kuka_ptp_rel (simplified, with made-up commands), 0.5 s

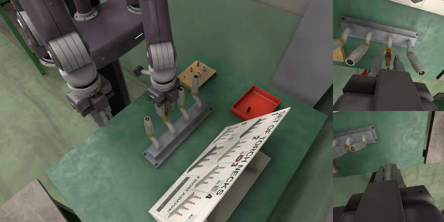R joints 12 3 26 121 0 31 -12, 336 -246 1101, 0 0 -100, 0 -100 0, 25. L joints -37 49 -4 104 0 32 36, 402 -65 1014, -1 0 -100, 0 -100 0, 33. Torso joints 836. Base. Camera 714 -365 1581, -43 42 -80, 74 67 -5

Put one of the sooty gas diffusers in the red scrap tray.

R: GRIP(13.5)
L: PTP_REL {A1 -0.20, A2 0.63, A3 0.34, A4 -0.29, A5 -0.86, A6 -0.78, A7 0.93}
L: GRIP(9.4)
